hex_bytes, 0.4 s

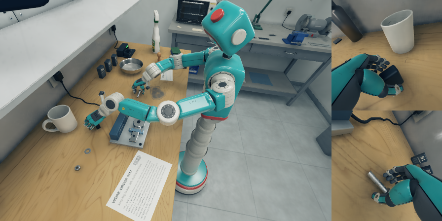R -114 556 646, 0 100 0, -99 0 15, 34, tips 10 9 82, 14 53 83, 3 53 83, -8 54 80, -18 55 72. L -276 524 413, -32 88 35, 74 0 67, 43, tips 10 -4 82, 14 -58 83, 3 -58 82, -8 -58 80, -18 -60 72. Camera 1550, 5 73 68, 100 -6 0

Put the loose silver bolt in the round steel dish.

8037FE82B8008008007AF8018268068007E07FF8007E27F98007EA8007FF7E68007FD8097FF8008008005577FF7E78008018198008008218007FF8178007FF820800
